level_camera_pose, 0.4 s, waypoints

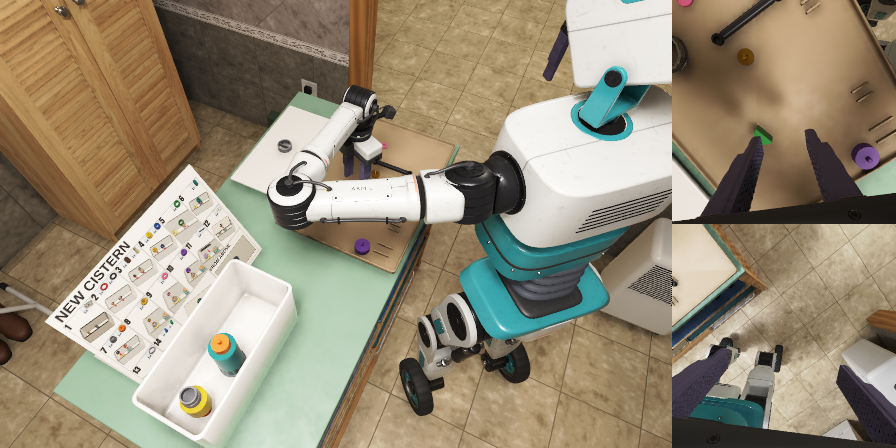R 557 670 884, 0 100 0, 95 0 30, 128. L 49 919 756, 0 100 -1, 61 -1 -80, 51. Base. Camera 1849, 0 83 55, 100 0 0
R639667471500600500595500530128 L512730439500600499561499420051 B500500500

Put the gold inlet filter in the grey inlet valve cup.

R639667471500600500596500530128 L529738464500600500562500421051
